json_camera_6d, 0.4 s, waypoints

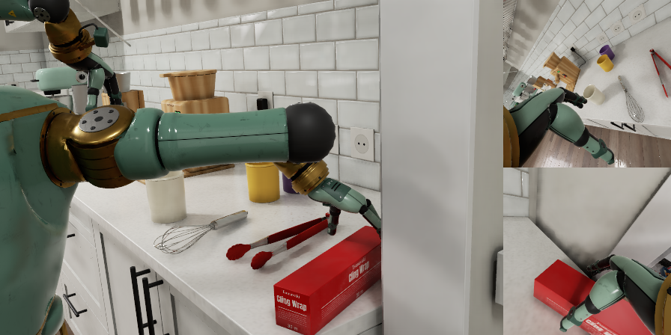R 174 112 828, 29 84 47, 76 10 -64, 81, tips 13 -10 103, 18 89 104, 3 90 105. L -251 -91 868, 7 97 23, -20 24 -95, 81, tips 13 10 103, 18 -89 104, 3 -89 105. Camera 385, -7 -97 -23
{"right": {"position": [0.174, 0.112, 0.828], "rotation": [0.586, -0.539, 0.605, 0.758, 0.101, -0.645], "gripper": 0.081, "thumb": [0.013, -0.010, 0.103], "index": [0.018, 0.089, 0.104], "middle": [0.003, 0.090, 0.105]}, "left": {"position": [-0.251, -0.091, 0.868], "rotation": [0.977, -0.017, -0.214, -0.204, 0.240, -0.949], "gripper": 0.081, "thumb": [0.013, 0.010, 0.103], "index": [0.018, -0.089, 0.104], "middle": [0.003, -0.089, 0.105]}}

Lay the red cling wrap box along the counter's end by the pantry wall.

{"right": {"position": [0.140, 0.130, 0.782], "rotation": [0.568, -0.540, 0.621, 0.774, 0.096, -0.626], "gripper": 0.081, "thumb": [0.013, -0.010, 0.103], "index": [0.018, 0.089, 0.104], "middle": [0.003, 0.090, 0.105]}, "left": {"position": [-0.252, -0.091, 0.866], "rotation": [0.977, -0.018, -0.214, -0.204, 0.242, -0.949], "gripper": 0.081, "thumb": [0.013, 0.010, 0.103], "index": [0.018, -0.089, 0.104], "middle": [0.003, -0.089, 0.105]}}
